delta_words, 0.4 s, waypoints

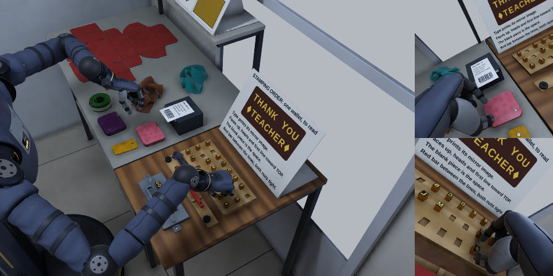R 43 1010 700, 10 99 6, 86 -12 49, 10, tips 15 29 124, 15 64 125, 6 44 74, -10 40 66, -22 40 59. L -264 919 1001, 12 97 -21, -87 0 -50, 11, tips 15 -28 124, 15 -65 125, 6 -44 74, -10 -40 66, -22 -39 59. Camera 1061, 0 73 68, 100 0 0

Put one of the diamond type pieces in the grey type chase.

R down 16 tipright 1 open 1t500500500i500499500m500500500r500500500l501499500 L right 0 open 1t500500500i500499500m500500500r500500500l500500500
